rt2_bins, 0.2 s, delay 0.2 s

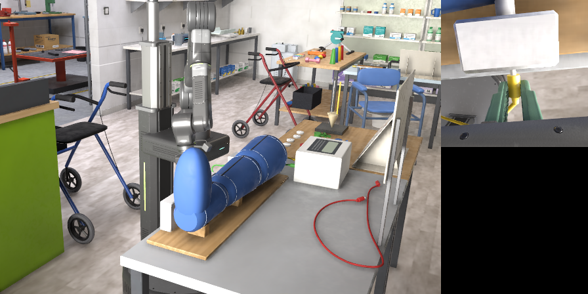R 310 -316 57, 17 3 -99, 16 -99 0, 15. Base. Camera 1315 -1582 737, -55 78 -31, 81 58 3

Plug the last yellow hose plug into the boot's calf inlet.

0 133 129 128 128 128 128 255 128 128 128
